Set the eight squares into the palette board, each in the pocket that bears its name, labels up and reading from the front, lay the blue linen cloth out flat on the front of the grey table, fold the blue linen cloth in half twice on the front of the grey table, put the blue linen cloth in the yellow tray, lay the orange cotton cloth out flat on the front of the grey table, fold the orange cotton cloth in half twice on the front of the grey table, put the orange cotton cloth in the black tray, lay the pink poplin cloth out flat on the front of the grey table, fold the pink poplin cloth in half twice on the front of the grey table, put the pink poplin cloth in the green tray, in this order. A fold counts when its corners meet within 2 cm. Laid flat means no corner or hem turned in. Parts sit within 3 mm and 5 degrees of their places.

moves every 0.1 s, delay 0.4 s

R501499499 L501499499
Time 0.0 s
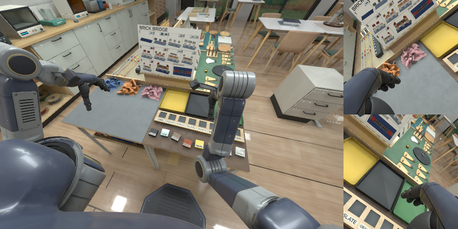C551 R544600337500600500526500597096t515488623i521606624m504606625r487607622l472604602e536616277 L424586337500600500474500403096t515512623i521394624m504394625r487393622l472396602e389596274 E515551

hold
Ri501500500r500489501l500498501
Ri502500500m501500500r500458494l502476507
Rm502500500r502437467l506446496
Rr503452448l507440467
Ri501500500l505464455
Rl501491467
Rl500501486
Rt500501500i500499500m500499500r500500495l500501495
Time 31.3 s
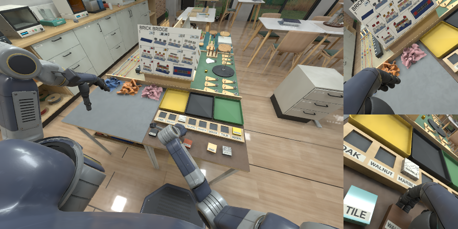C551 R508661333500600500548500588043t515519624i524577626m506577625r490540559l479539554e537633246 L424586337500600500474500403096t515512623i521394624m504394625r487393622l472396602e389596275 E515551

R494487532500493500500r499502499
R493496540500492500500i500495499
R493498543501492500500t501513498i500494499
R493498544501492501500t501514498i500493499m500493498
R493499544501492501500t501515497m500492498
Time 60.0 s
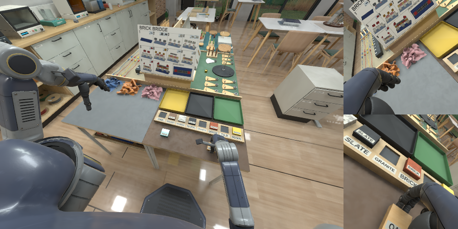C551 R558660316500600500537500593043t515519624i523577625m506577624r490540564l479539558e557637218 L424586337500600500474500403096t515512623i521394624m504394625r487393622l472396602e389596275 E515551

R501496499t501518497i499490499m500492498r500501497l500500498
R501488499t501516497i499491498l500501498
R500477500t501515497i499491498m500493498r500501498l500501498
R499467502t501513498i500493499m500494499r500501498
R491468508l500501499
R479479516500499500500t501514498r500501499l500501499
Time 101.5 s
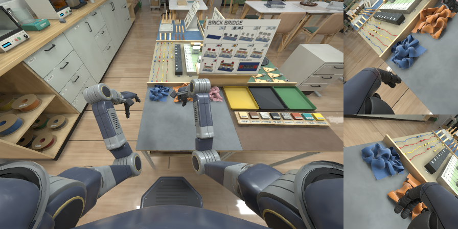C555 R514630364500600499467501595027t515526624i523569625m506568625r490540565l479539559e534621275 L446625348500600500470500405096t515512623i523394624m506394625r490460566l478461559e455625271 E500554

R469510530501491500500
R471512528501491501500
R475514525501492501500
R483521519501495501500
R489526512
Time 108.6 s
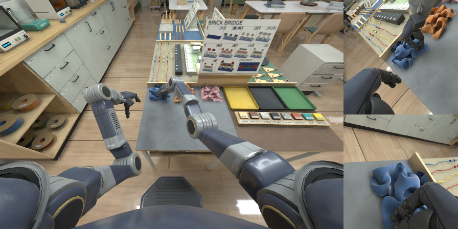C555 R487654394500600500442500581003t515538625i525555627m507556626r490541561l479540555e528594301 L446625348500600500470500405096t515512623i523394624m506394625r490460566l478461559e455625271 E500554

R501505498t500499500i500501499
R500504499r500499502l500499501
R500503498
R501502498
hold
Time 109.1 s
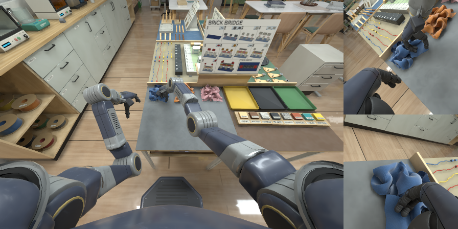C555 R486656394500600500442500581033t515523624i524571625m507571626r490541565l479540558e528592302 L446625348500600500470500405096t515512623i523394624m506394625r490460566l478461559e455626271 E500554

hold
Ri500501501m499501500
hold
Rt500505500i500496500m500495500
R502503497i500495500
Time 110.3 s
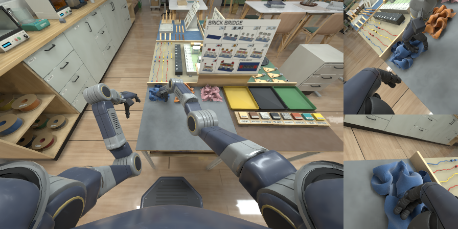C555 R486657395500600501442499582023t515527624i524565625m506565625r490540566l478539559e528592303 L446625348500600500470500405096t515512623i523394624m506394625r490460566l478461559e455626271 E500554

Rt500504500i500494500m500494500
Rt500504500i500494500m500494500
Rt500504500i500494500m500494500
Rt500505500i500494499m500494499
Rt500506500i500494499
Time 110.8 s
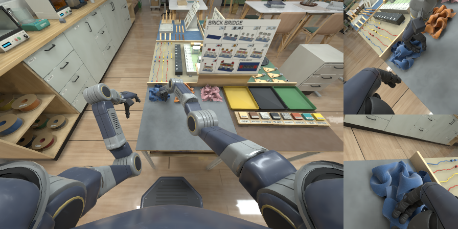C555 R486657395499600501442499582008t515534624i524557626m506556626r490540566l478539559e528592303 L446625348500600500470500405096t515512623i523394624m506394625r490460566l478461559e455626271 E500554

Rt500504499i499497499m500497499
R502504496t500510497i498494498m499494498r500500499l501500499
Rt501516495i497492497m499491496r500500497l501500497
Rt502525491i496489496m498488494
Rt503533485i495486493m498484490r500500497l500500497
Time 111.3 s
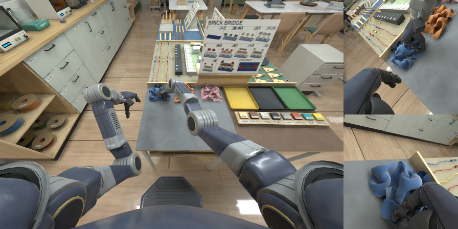C555 R486657395500600501442499582000t515536626i525550626m507550626r490540566l478539559e528591303 L446625348500600500470500405096t515512623i523394624m506394625r490460566l478461559e455626271 E500554

R501501496t503533485m496486491r500500497
R501499499500500500500i496486493r500500497l500500498
Rr500500497l501501498
R501499498i496485493r500501497l501501498
Rl500501498
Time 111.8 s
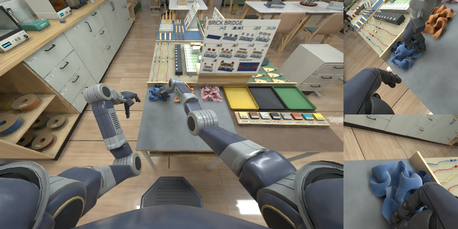C555 R486657395500600500442500582000t515536626i523548625m508547626r490540563l479539556e528591303 L446625348500600500470500405096t515512623i523394624m506394625r490460566l478461559e455626271 E500554

Rr500501498
Ri494487494r500501498l500501498
R501497497l500501499
R502491495i494488494r500501499
R503487492m497485491r499501499
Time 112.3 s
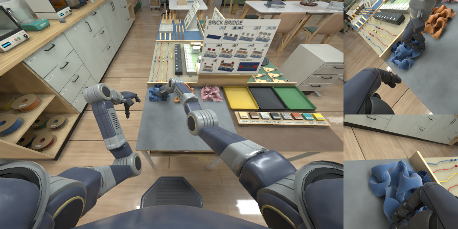C555 R486657395500600500442500582000t515537625i524547625m507548626r490541559l479540553e528591302 L446625348500600500470500405096t515512623i523394624m506394625r490460566l478461559e455625271 E500554

R504485489
R504486486r500501499
R504488485i496489495
R504490485
R503492484
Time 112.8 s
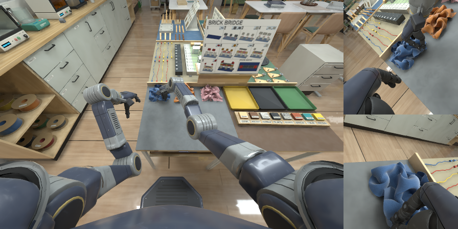C555 R487654393500600500442500582000t514536625i523545624m507548626r490542557l479542551e528596299 L446625347500600500470500405096t515512623i523394624m506394625r490460566l478461559e455625271 E500554

R503492485
R503493487
R502494490
hold
hold
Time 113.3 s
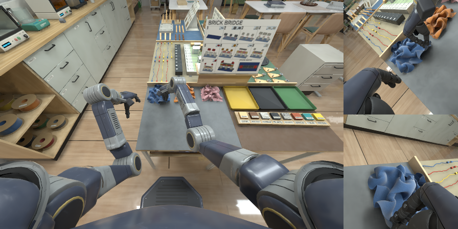C555 R488648386500600501442499582000t513537625i524545624m506548626r490543556l479542551e528606292 L446625348500600500470500405096t515512623i523394624m506394625r490460566l478461559e455625271 E500554

hold
R501499499
R501499497
R501499492500501500500
R501498485500502500500
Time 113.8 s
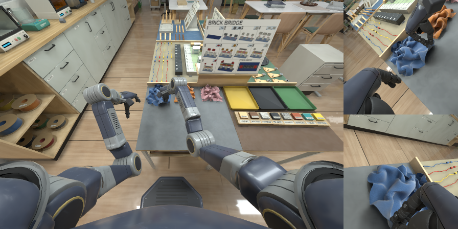C555 R489646382500600500442500582000t513537625i524545624m506548626r490543556l479542551e528609289 L446625348500600500470500405096t515512623i523394624m506394625r490460566l478461559e455625271 E500554

R503497478500503500500
R505496473500503500500
R505496470500503500500
R505496470500503500500
R505497469499504500500
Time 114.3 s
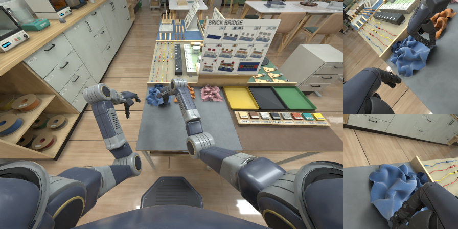C555 R489645379500600500443500582000t513537625i524545624m506548626r490543556l479542551e529611286 L446625348500600500470500405096t515512623i523394624m506394625r490460566l478461559e455625271 E500554

R505498468499504500500
R504498467500504500500
R506497467500504500500
R509498468499504500500
R511499469499504500500
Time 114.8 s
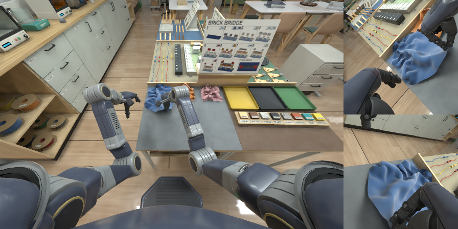C555 R492644363500600501449499586000t513537625i524545624m506548626r490543556l479542551e531621274 L446625348500600500470500405096t515512623i523394624m506394625r490460566l478461559e455625271 E500554

R512500469499503500500
R513500471500503499500
R512500473500504499500
R509500478499503500500
R506500484499502500500
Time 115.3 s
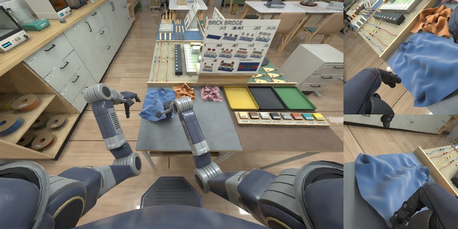C555 R496643346499600500456499590000t513537625i524545624m506548626r490543556l479542551e537628261 L446625348500600500470500405096t515512623i523394624m506394625r490460566l478461559e455625272 E500554

R503499491
R501499496
hold
hold
hold
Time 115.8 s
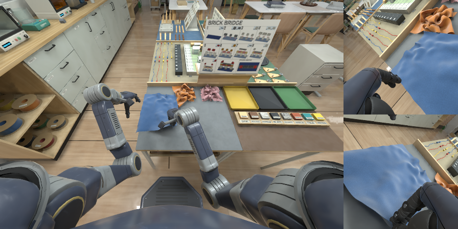C555 R501643333500600500461500592000t513537625i524545624m506548626r490543556l479542551e543631251 L446625348500600500470500405096t515512623i523394624m506394625r490460566l478461559e455625272 E500554

hold
hold
R500500500
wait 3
R503502498500499500500
R505505497500497500500
R508510495501495500500
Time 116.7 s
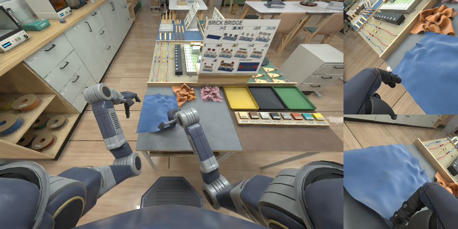C555 R501643333500600500461500592000t513537625i524545624m506548626r490543556l479542551e543631250 L446625348500600500470500405096t515512623i523394624m506394625r490460566l478461559e455625272 E500554

R511513494501494501500
R512516494500492500500
R511517494500491500500
R509517495500493500500
R506516496500495500500
R503512497500497500500
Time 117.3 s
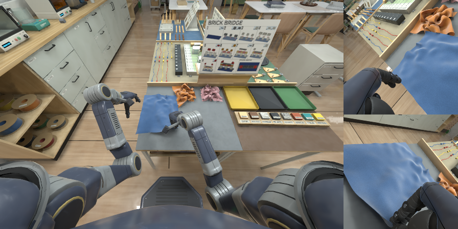C555 R504647331500600501455499589000t513537625i524545624m506548626r490543556l479542551e547632246 L446625348500600500470500405096t515512623i523394624m506394625r490460566l478461559e455625272 E500554

R503509497499498500500
R502508497
hold
hold
hold
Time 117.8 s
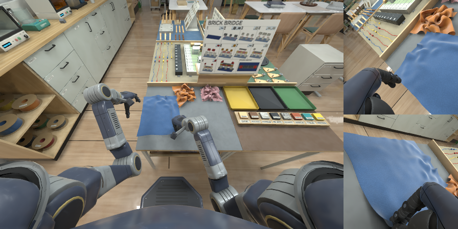C555 R508654329500600501445499583000t513537625i524546624m506547626r490543556l479542551e550633242 L446625348500600500470500405096t515512623i523394624m506394625r490460566l478461559e455625272 E500554

Ri495489495
Rt504522491i498498499m500494495r500499502l500499501
Rt502502497i501511501m501512499r500499504l501498503
Rt502487499i501521502m500521500r500497507l501498507
Rt501482500i500523500m499519500r500498507
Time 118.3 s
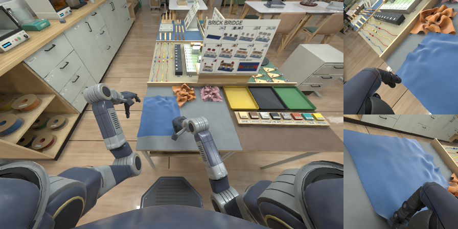C555 R509656329499600500444500583000t513536625i524545624m506548626r490543556l479542551e551633241 L446625348500600500470500405096t515512623i523394624m506394625r490460566l478461559e455625272 E500554

Rt500485501m499513500
Rt500495500i499507499l500500502
Rr500500502
hold
hold
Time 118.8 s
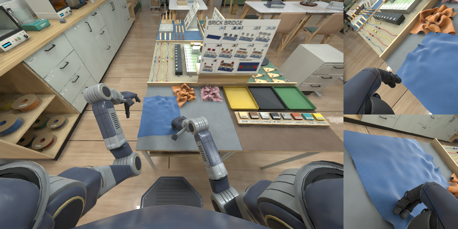C555 R508656329499600500444500583029t515525624i524568626m506568625r490540564l479539558e551633241 L446625348500600500470500405096t515512623i523394624m506394625r490460566l478461559e455625272 E500554

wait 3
R500495500
R501490500
R502483499
R503477499
R504473502
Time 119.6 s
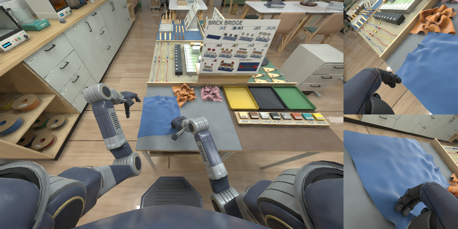C555 R508656329499600500444500583035t515522624i523572625m506571625r490540566l479539559e551633241 L446625348500600500470500405096t515512623i523394624m506394625r490460566l478461559e455625272 E500554

R507474506500501500500
R509480511500506500500
R510487515500511500500
R512493519500512500500
R514495523500512499500
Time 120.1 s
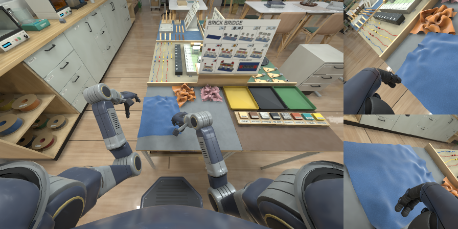C555 R510645330499600500444500583035t515522624i523572625m506572625r490540566l479539559e548632245 L446625348500600500470500405096t515512623i523394624m506394625r490460566l478461559e455625272 E500554

R515495524500513499500
R515494523500513500500e488495516
R514495521501511500500
R512497517501510500500
R511498512500508500500
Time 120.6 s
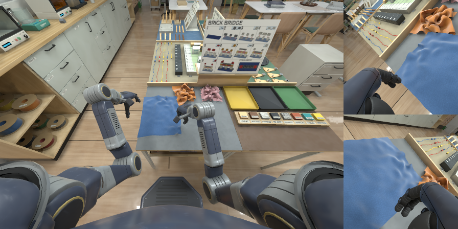C555 R516640340500600500462500592035t515522624i523572625m506572625r490540566l479539559e544631253 L446625348500600500470500405096t515512623i523394624m506394625r490460566l478461559e455625272 E500554

R507498507500505500500
R504498503
hold
hold
hold
